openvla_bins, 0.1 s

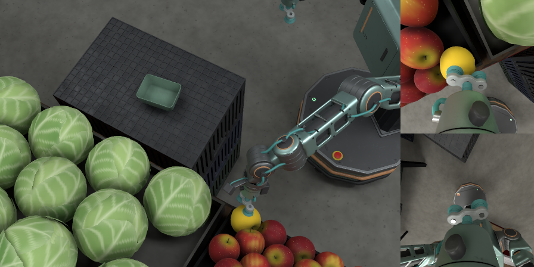R 265 -367 1408, 5 39 92, -26 -88 39, 40. L 130 206 1331, -14 70 70, -28 -71 65, 0. Camera 1490, -5 -39 -92

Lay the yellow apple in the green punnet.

128 128 128 128 128 128 255 131 118 120 128 128 128 0
